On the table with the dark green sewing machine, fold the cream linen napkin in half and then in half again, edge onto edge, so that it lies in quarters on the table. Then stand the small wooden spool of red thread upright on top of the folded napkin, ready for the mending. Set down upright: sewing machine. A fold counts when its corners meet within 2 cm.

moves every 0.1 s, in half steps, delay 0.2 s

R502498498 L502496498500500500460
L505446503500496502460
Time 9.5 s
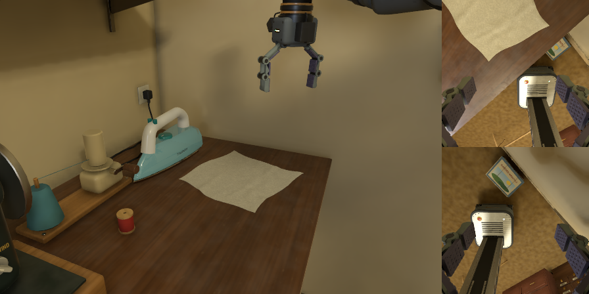C524 R649535435500600500593500537106e678506364 L538536421500600500593500537106e568485345

L511370512503490503460
L522344526506482509460
L531382538508474510460
L541444546511468512460
L545482554513464513460
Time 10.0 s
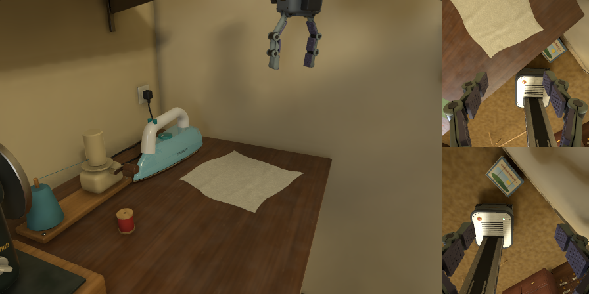C524 R649535435500600500593500537106e678506364 L540517424497600503589502545063e570480348

L545494556516462515473
L545496556518462515500
L546496551519464512500
L545494547521466512500
L540496540521470510500
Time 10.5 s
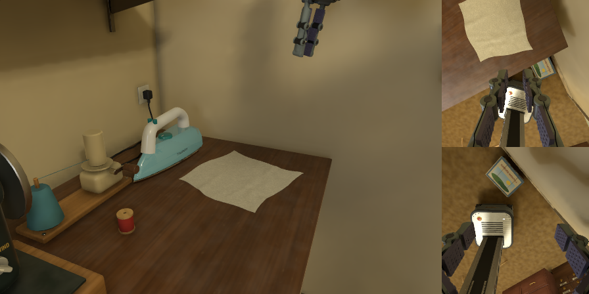C524 R649536436500600500593500537106e678506364 L549515436486598510575504566021e579477353

L532496532516476507500
L521498520511484504500
L512498510507492503500
hold
hold
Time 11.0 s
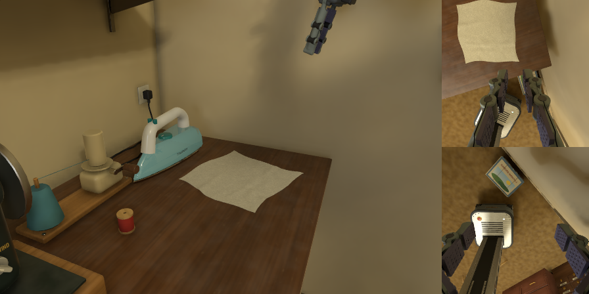C524 R649536435500600500593500537106e678506364 L555514442479596517563500578021e584476354

hold
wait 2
L501496494
L500496492
hold
hold
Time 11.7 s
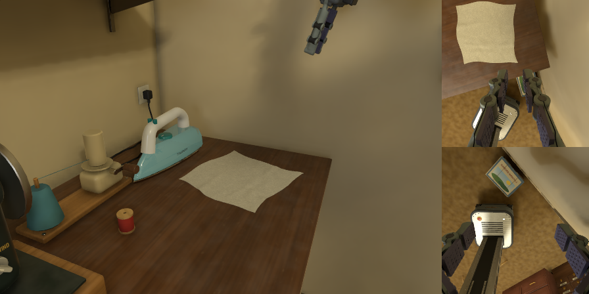C524 R649536436500600500593500537106e678506364 L556514442478596518563500578021e585477354

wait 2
R500500498
R500506498e499506504 L499506496e497500505
R500516498e499516504 L499514496e497510503
R499526496e499528504 L499528496e497522503
R500538498e499538504 L500538498e497534505
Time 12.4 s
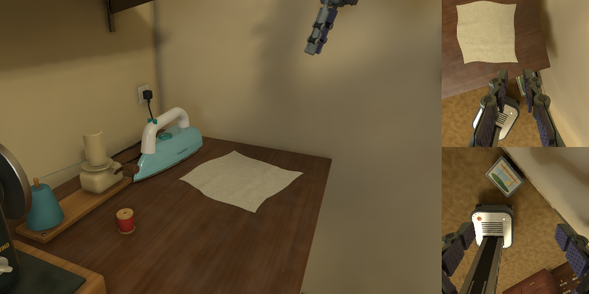C524 R649537436500600500593500537106e678507364 L556515442478596517563500578021e585478354

R500548498e498548502 L502548498e497542503
R500560498e500554502 L502558498e497550503
R502564498e500556500 L501564496e496554501
R501562496e500556500 L501562496e496552501
R501556496e498554502 L499558496e497550503
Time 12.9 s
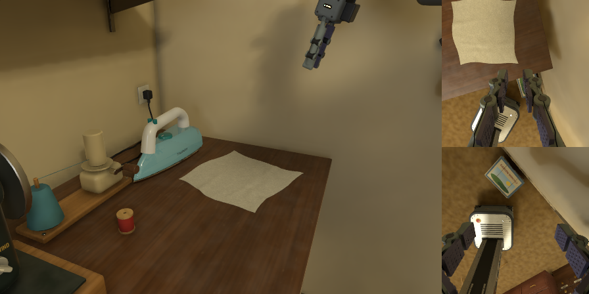C524 R649547436500600500593500537106e678516364 L556526442478596517563500578021e585487353

R500552498e499554504 L499554496e497548503
R500552498e499554504 L499554496e497550503
R500554498e499554504 L501554496e497550503
R500554498e499554504 L501552496e497550503
R500554498e498554502 L501554496e497550503
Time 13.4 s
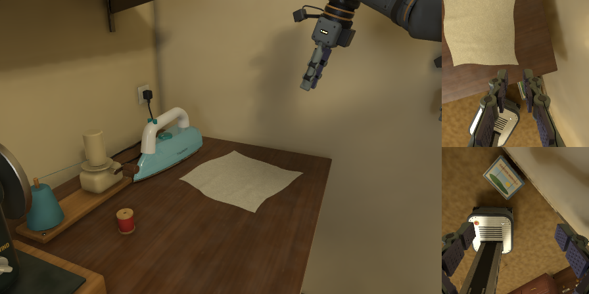C524 R649559435500600500593500537106e678528364 L556538442478596517563500578021e584499353

R500552498e499554504 L501552496e497548503
R500554498e498554502 L502554498e497548503
R502552498e498554502 L500552498e497548503
R502556498e498554502 L500554498e497550503
R502554498e498554502 L499552496e497550503
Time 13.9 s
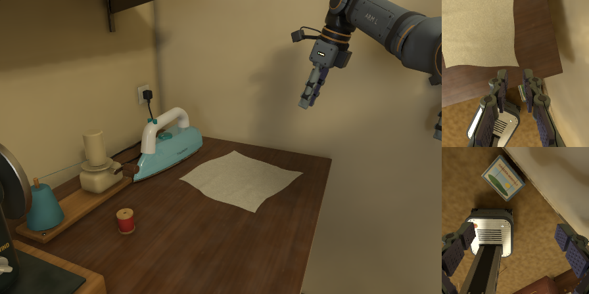C524 R649570435500600500593500537106e678539364 L556549442478596517563500578021e585510353

R500552498e499552504 L501552496e497550503
R500552498e498552502 L501552496e497548503
R500548498e499552504 L501550496e497548503
R500550498e498552502 L500552498e497548503
R500550498e498554502 L500552498e497548503
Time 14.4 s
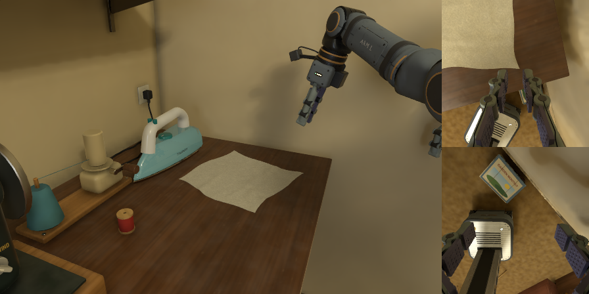C524 R649581435500600500593500537106e678550364 L556560442478596517563500578021e585521353

R500554498e498554502 L500554498e497550503
R500554498e498554502 L499554496e497550503
R500554498e498554502 L501552496e497550503
R502552498e498554502 L501552496e497550503
R502552498e498554502 L501552496e497550503
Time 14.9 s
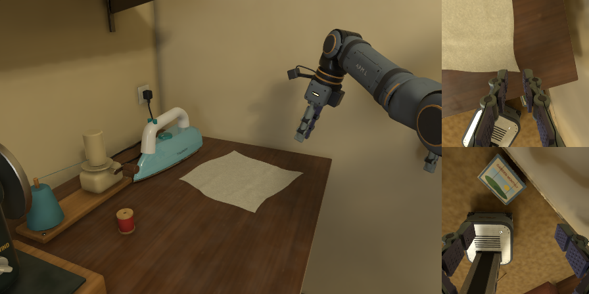C524 R649592435500600500593500537106e678561364 L555571442478596517563500578021e584532353

R502550498e498554502 L502550498e497548503
R500546498e499552504 L500546498e497548505
R500538498e497548507 L500536498e497542505
R500526498e497536507 L499526496e497530505
hold
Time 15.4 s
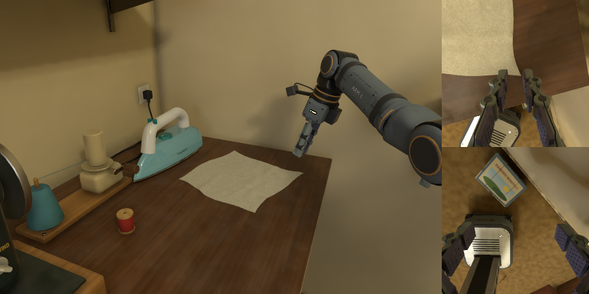C524 R649602435500600500593500537106e678572364 L556581442478596517563500578021e584543354

L501504496
hold
hold
hold
L493516497
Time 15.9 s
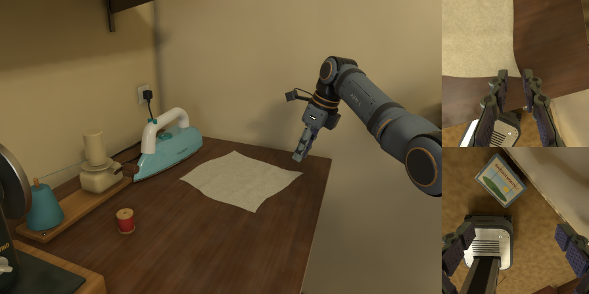C524 R649604435500600500593500537106e677574364 L556583442478596518563500578021e585546354

L487534497
L481550496
L479554496
L485548495
L493538495
L499524496
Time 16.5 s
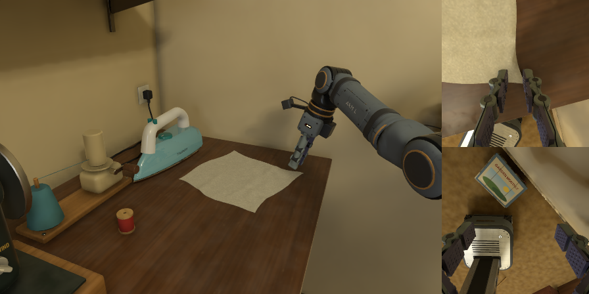C524 R649604435500600500593500537106e677574364 L553591442478596517563500578021e582547353

hold
hold
hold
L500508498500500498490
L500506498500500498490
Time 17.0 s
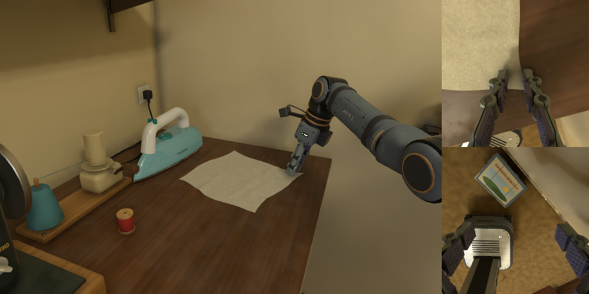C524 R649604435500600500593500537106e677574364 L552594442478596518563500578021e582547352

L500506498500500498490
L500506498500500500500
L502506498500500500493
L502506498500500500494
L502506498500500500494
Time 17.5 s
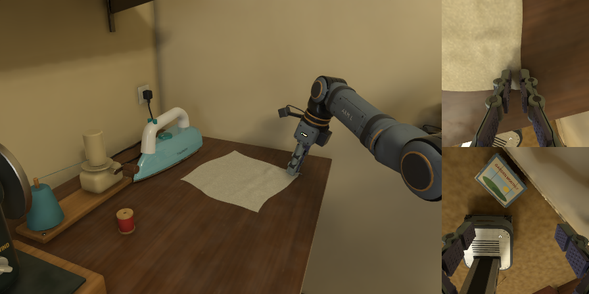C524 R649604435500600500593500537106e677574364 L552594442478596517563500578012e582547353

L502506498500500500494
hold
hold
hold
hold
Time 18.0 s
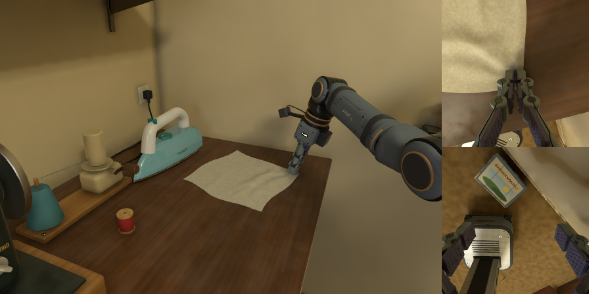C524 R649604435500600500593500537106e677574364 L552594442478596517563500578002e582547353

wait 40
L498484492
L493462485500500498500
L482438475
L471424463502500498500
L458422448
L447426434503502497500
L435440420503502497500
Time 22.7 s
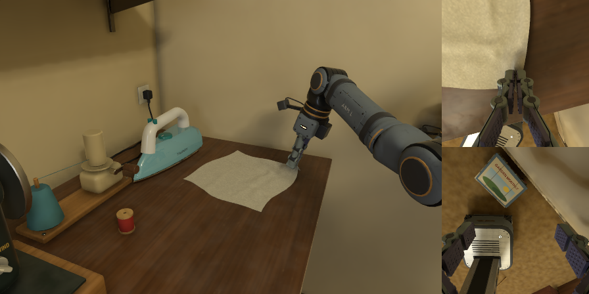C524 R649604435500600500593500537106e677574364 L549585438479596518563499578002e581550351

L427458412503502497500
L424486406503502497500
L424512406503502495500
L427538410
L430550415
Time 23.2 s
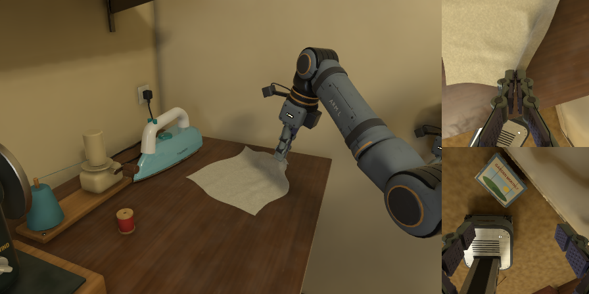C524 R649604435500600500593500537106e678574364 L536576422481596521564495577002e571559341

L444552430500500498500
L457542446
L474526467
hold
hold
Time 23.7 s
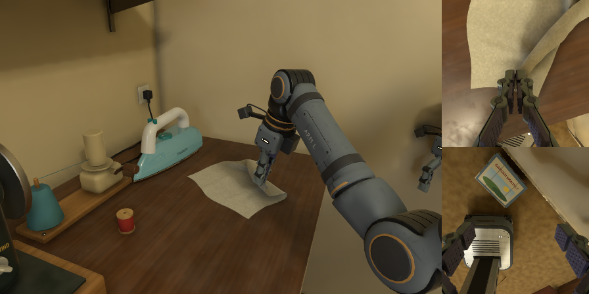C524 R649604435500600500593500537106e678574364 L524586408483596522564494576002e562567327

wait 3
L502498500
hold
hold
L502498500
L494498491502500500500
L478496474
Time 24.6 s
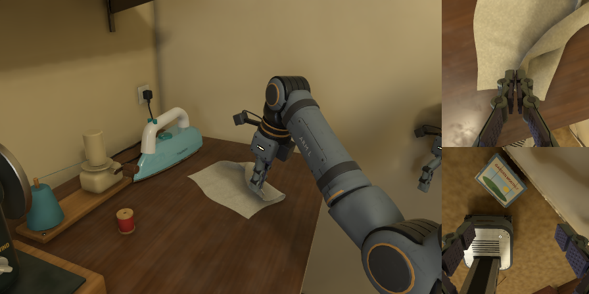C524 R649604435500600500593500537106e677574364 L523587407483596522564494576002e562567327

L459496452
L443502435
L442514433
L455532446
L474538467
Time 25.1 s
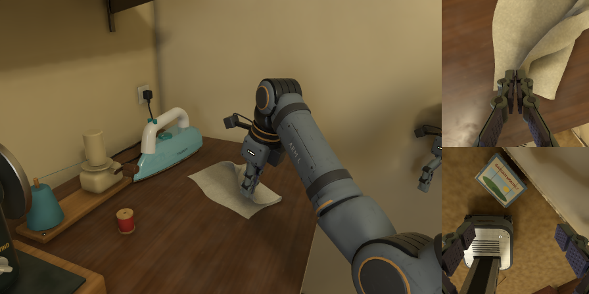C524 R649604435500600500593500537106e678574364 L515587399483596523564493576002e554568318

L490530482
R502500500
L501502496
hold
hold
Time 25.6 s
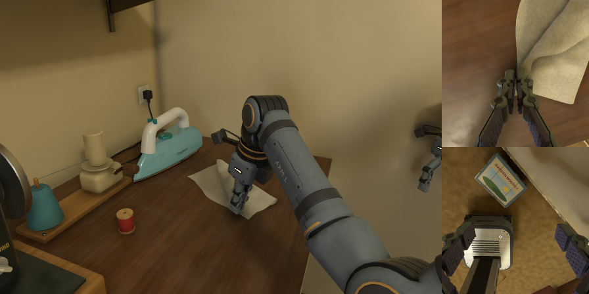C524 R649604435500600500593500537106e677574364 L511593394483596523564493576002e551568312

L502498500500500500520
hold
hold
hold
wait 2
L502492498
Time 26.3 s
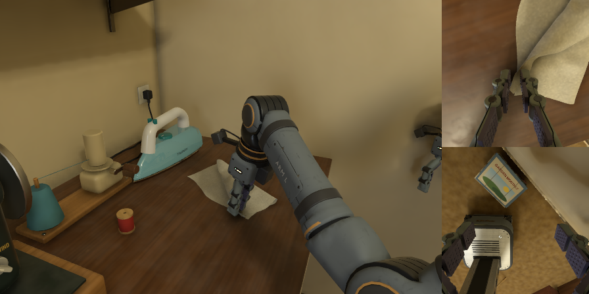C524 R649604435500600500593500537106e677574364 L511593394483596523564493576022e551568312

L500474498
L500454500500504502500
L504440520503514503500
L512436545507528505500
L520442573510544506500
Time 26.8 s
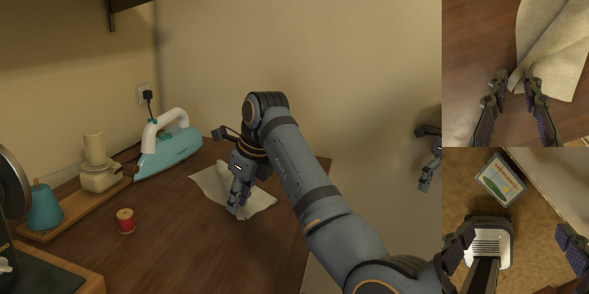C524 R649604435500600500593500537106e677574364 L511589395483596523565493576022e550567314

L524452593512554508500
L529466604514560509500
L530478608517564511500
L530490608519564510500
L530502608519564510500
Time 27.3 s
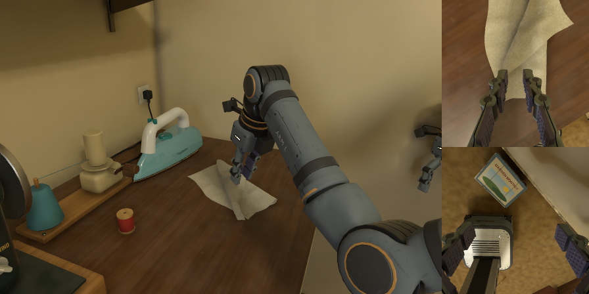C524 R649604435500600500593500537106e677574364 L515579411489593534586492551022e553562326

L529512606517564511500
L527518607517564511500
L527520603517562511500
L525520597516558509500
L521516579514548507500
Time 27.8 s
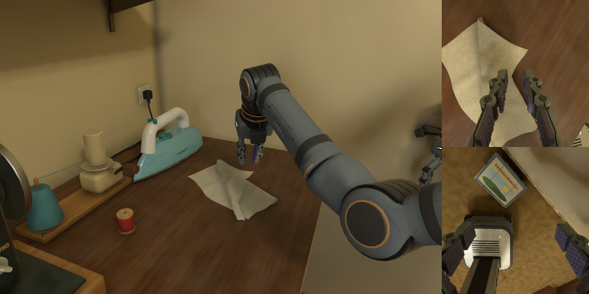C524 R649604435500600500593500537106e677574364 L520581433501589546600495507022e556553338

L517512558511536506500
L511506532
L505502513505510503500
hold
hold
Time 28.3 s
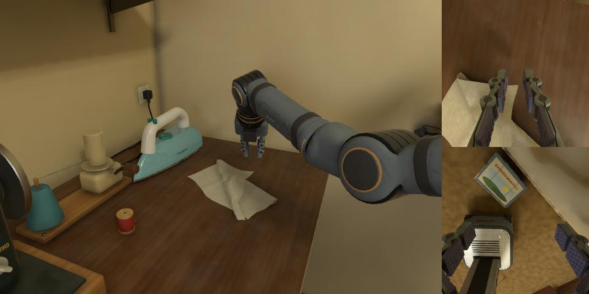C524 R649604435500600500593500537106e678574364 L524584446512585551598499479022e556542346

L502498498
hold
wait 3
L503498495
hold
hold
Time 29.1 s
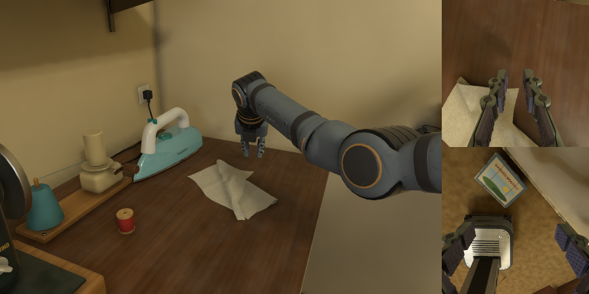C524 R649604435500600500593500537106e678574364 L524584447512585551598500478022e556542346

hold
L495500487498504500500
L488504474494512501500
L479512460492520502500
L475520452491524504500
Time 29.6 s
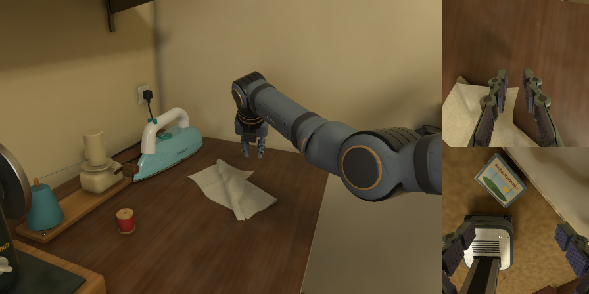C524 R649604435500600500593500537106e678574364 L523585445513586550597500476022e556543345

L478534458491520504500
L485546470
L495546485496506501500
L498538492
L501522496
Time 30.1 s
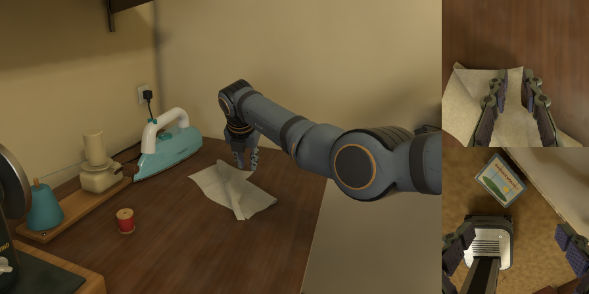C524 R649604435500600500593500537106e678574364 L519592439517588544594500465022e553541344

hold
hold
hold
L503508495498500498490
L503508495498500498490
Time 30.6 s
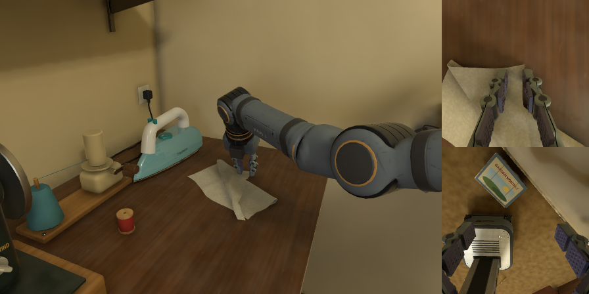C524 R649604435500600500593500537106e678574364 L519594439516588544593501464022e553541344

L503508495498500498490
hold
L505508495500500500492
L505506495500500500494
L505508495500500500494
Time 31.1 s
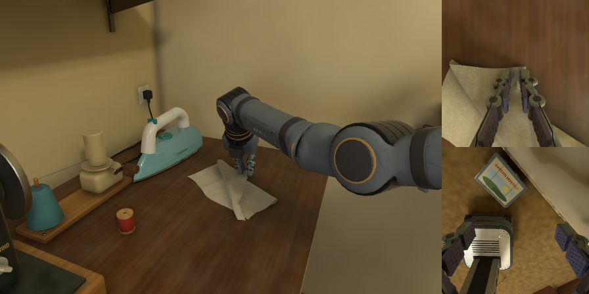C524 R649604435500600500593500537106e677574364 L519594439517588544593500464012e552540345

L505506495498500498495
L505506495498500498495
hold
hold
hold
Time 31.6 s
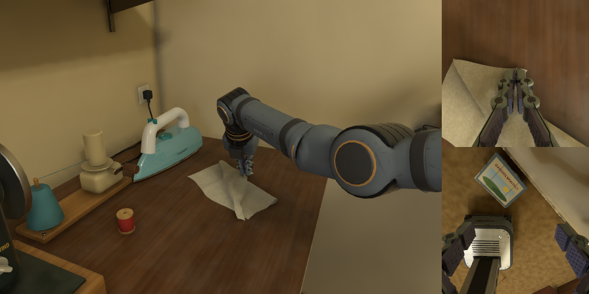C524 R649604435500600500593500537106e677574364 L519594439516588544593501464002e553540344

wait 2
L501484494
L495464495500498498500
L482440494500486500500
L470428492502474500500
L463432490502462502500
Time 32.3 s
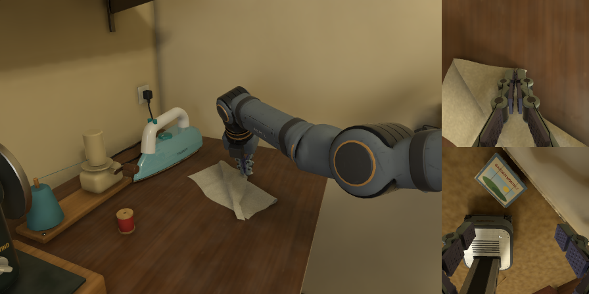C524 R649605435500600500593500537106e678574364 L518592439517588544594500465001e552540344

L457442489504452499500
L455454491504448501500
L455466491504444501500
L455476491504444501500
L457488491504442501500
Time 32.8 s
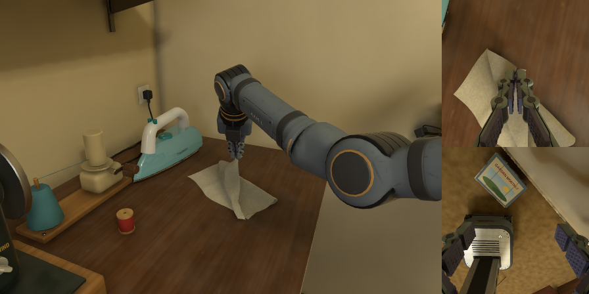C524 R649604435500600500593500537106e678574364 L510580437503587548600500493001e551544341

L459502491504442501500
L459516493506442501500
L453528492506444501500
L447536491504446501500
L444538490502456502500
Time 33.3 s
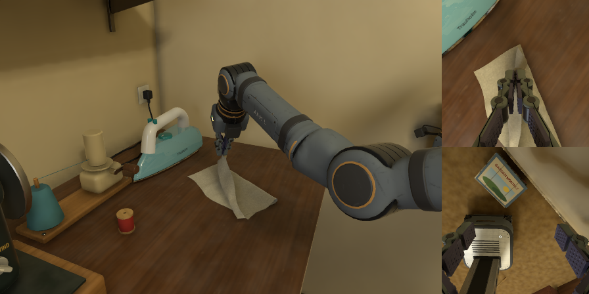C524 R649604435500600500593500537106e677574364 L501579436483586548595500533001e552547340

L451534490502468502500
L468522493502482502500
hold
L495500495
hold
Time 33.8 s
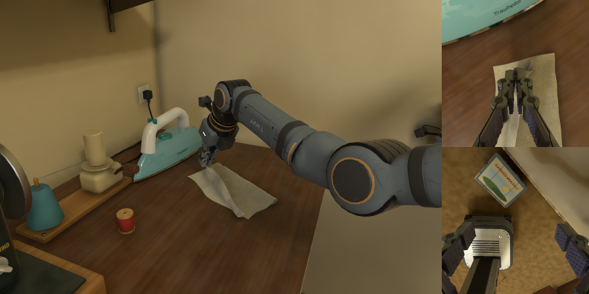C524 R649604435500600500593500537106e678574364 L491586435471585544583499555001e551545341

hold
hold
hold
L498508502
L497520505
L493528508
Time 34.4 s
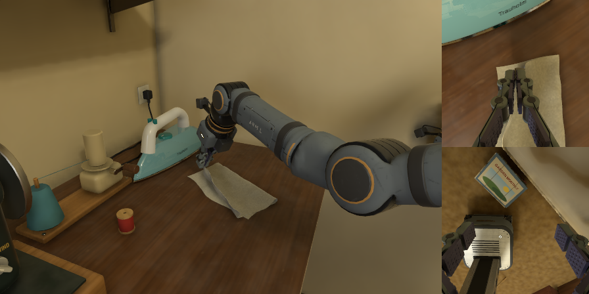C524 R649604435500600500593500537106e678574364 L490587435471585544583500556001e551544341

L495528507
L497518505
L500508500
hold
hold
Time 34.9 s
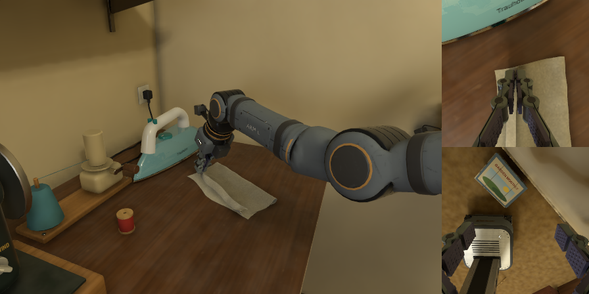C524 R649604435500600500593500537106e678574364 L489592437471585544583499556001e551540343

hold
L503498495500498500526
hold
L503496497
L503496497
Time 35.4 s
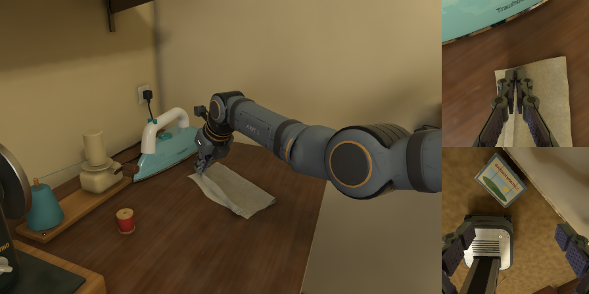C524 R649604435500600500593500537106e678574364 L489592437471585544583500556006e551540343

hold
hold
L503492497
L502472498
L501450496
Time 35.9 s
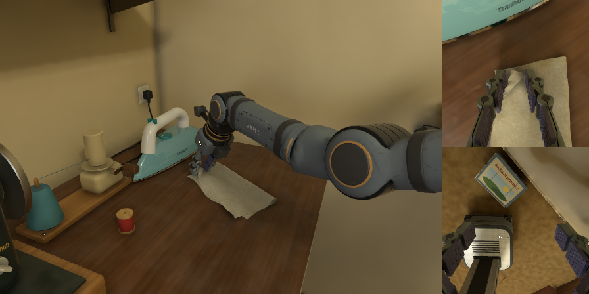C524 R649604435500600500593500537106e678574364 L489592437471585544583500556028e551540343

L494436493
L492436492
L492454492
hold
hold
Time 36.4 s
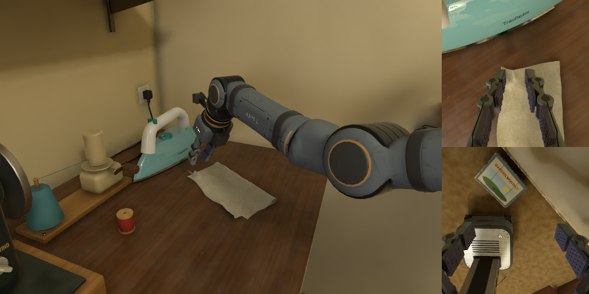C524 R649604435500600500593500537106e678574364 L488582436471585544583500556028e550539343

hold
hold
L512496489498512500504
L522494477496524501500
L535492462494540501500
L543492452494552501500
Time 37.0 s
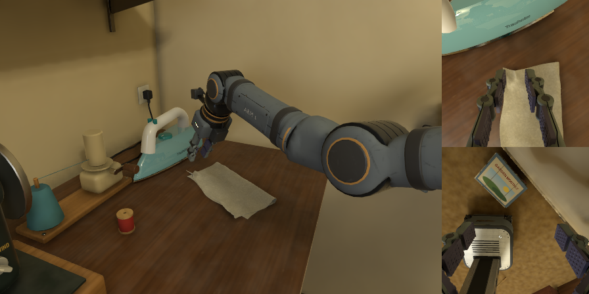C524 R649604435500600500593500537106e678574364 L488581435472585544584500554028e549541342

L549492444492562502500
L555492441492568502500
L556492439492570500500
L558494436492570500500
L557496434490570500500
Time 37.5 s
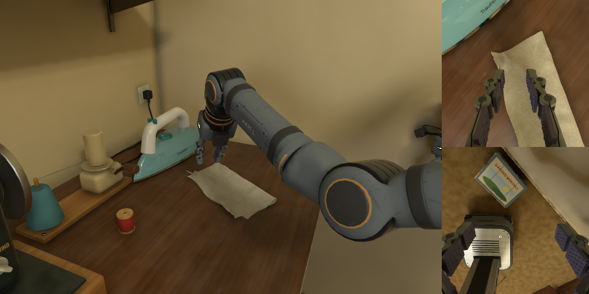C524 R649604435500600500593500537106e678574364 L497580426488587548598503519032e546552331

L557500432490570500500
L556504430490570500500
L556508428490570500500
L557512424490570500500
L557514424489570498500
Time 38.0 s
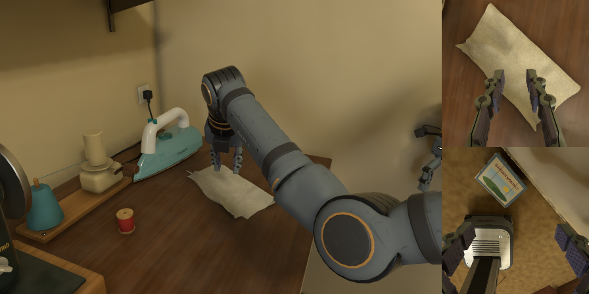C524 R649604435500600500593500537106e678574364 L508580413509590543596504472032e543556322

L555514424491568498500
L552512429491564498500
L544510441492554500500
L535508453494542499500
L522504471496526499500
